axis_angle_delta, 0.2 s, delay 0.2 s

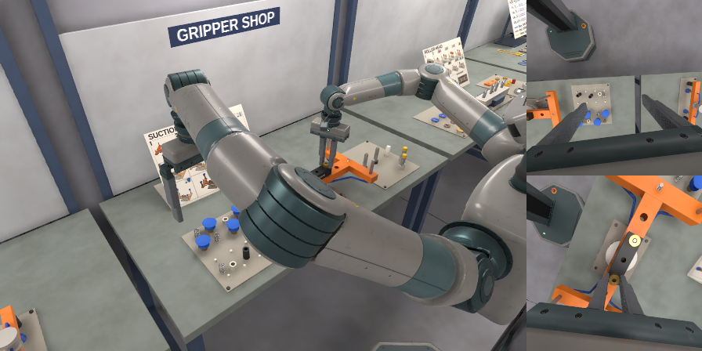R 644 -124 142, 0 0 -100, 97 23 0, 25. L 543 472 376, 0 0 -100, 0 100 0, 128. Base. Camera 9 785 887, 59 -55 -59, -69 -73 -2

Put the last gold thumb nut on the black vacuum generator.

right position: 0.0 0.0 -0.2; rotation: -0.01 -0.01 -1.00 40.9; gripper: 0.0
left position: 0.1 0.0 0.0
base: 0.0 0.0 0.0
